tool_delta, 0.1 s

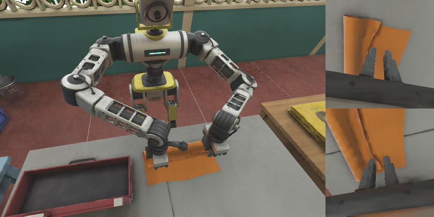R -5 582 228, 1 100 -3, 20 -3 -98, 16. L 206 582 273, 1 100 -3, 19 -3 -98, 16. Base. Camera 646, 1 75 66, 100 -2 0

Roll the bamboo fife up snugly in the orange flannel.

R502498500499502500506 L499499499497503504504 B500500500
